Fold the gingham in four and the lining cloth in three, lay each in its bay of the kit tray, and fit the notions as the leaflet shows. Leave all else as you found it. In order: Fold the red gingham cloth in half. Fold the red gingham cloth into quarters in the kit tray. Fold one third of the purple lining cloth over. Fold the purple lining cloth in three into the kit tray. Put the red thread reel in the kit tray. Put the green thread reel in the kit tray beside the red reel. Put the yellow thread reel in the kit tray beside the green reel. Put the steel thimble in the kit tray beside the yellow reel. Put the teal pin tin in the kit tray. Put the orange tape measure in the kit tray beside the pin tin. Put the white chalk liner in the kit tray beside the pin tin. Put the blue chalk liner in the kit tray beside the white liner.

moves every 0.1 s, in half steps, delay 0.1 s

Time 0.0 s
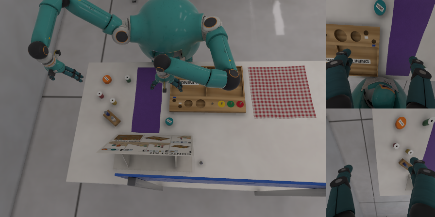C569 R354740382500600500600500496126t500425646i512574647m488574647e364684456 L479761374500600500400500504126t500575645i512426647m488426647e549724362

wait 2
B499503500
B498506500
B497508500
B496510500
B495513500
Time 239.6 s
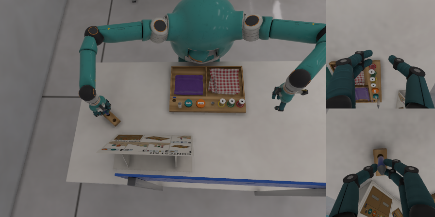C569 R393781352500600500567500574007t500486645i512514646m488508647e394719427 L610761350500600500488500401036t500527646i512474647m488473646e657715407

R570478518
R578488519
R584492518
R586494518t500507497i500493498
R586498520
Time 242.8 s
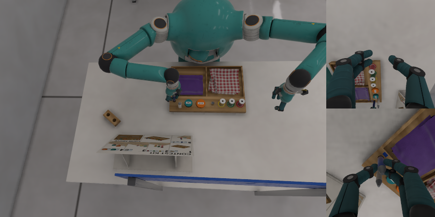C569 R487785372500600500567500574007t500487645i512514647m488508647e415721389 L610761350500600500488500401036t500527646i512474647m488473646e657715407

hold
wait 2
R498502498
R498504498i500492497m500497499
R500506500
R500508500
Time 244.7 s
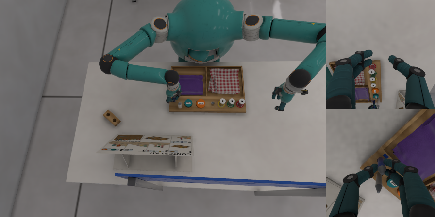C569 R487789372500600500567500574007t500487645i512514647m488508647e414723388 L610761350500600500488500401036t500527646i512474647m488473646e657715407

hold
Rt500508496i500491496m500496498
Rt500509496m500495498
Rt500507497i500493497m500496498
Rt500503500i500498500m500499500
Rt500499500i500501500m500501500
Rt500498500i500502500m500503500
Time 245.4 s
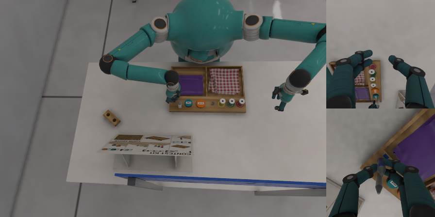C569 R487790372500600500567500574007t500486645i512514646m488507646e414724388 L610761350500600500488500401036t500527646i512474647m488473646e657715407

Rt500497500i500504500m500504500
Rt500496500i500504500m500505500
Rt500488500i500512500m500517500
Ri500510500m500516500
hold
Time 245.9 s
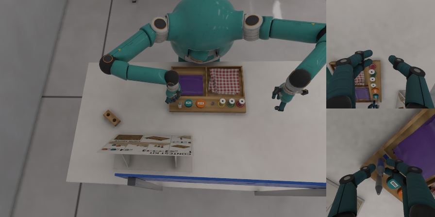C569 R487790372500600500567500574025t500477645i512522646m488518646e415724388 L610761350500600500488500401036t500527646i512474647m488473646e657715407

hold
hold
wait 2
R498478500e499482506
R498452500
R496432498
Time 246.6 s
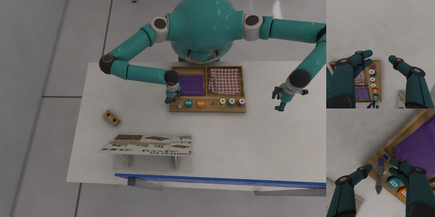C569 R487788372500600500567500574037t500472645i512527646m488527646e414722389 L610761350500600500488500401036t500527646i512474647m488473646e657714407

R486426501
R464430505
R445438511
R433448512
R427456513
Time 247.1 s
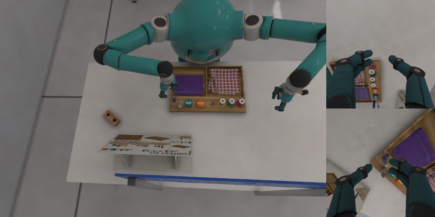C569 R479770373500600500567500574037t500472645i512527646m488527646e409714398 L610761350500600500488500401036t500527646i512474647m488473646e657714407

R423460511
R421464509
R419470509
R419474509
R424482509
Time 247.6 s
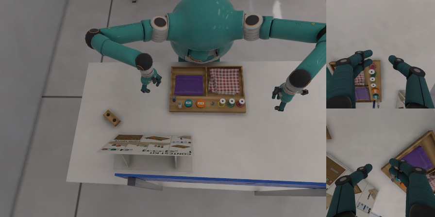C569 R458759376500600500567500574037t500472645i512527646m488527646e398713419 L610761350500600500488500401036t500527646i512474647m488473646e657714407

R434488506
R450494505
R466496501
R482498500
hold
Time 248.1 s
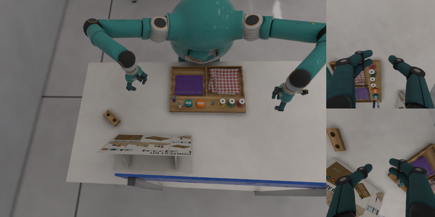C569 R442756377500600500567500574037t500472645i512527646m488527646e394713433 L610761350500600500488500401036t500527646i512474647m488473646e657714407

hold
hold
hold
hold
hold
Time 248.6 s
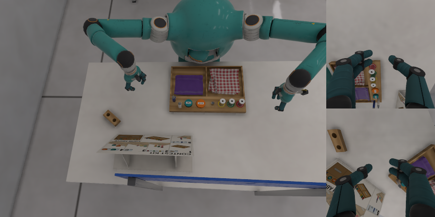C569 R441756377500600500567500574037t500472645i512527646m488527646e394713433 L610761350500600500488500401036t500527646i512474647m488473646e657714407

hold
hold
hold
hold
hold
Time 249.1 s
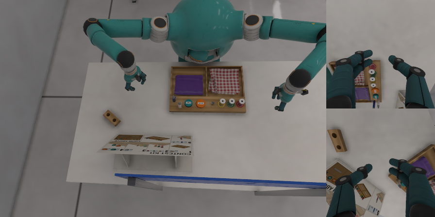C569 R441756377500600500567500574037t500472645i512527646m488527646e394713433 L610761350500600500488500401036t500527646i512474647m488473646e657714407

done
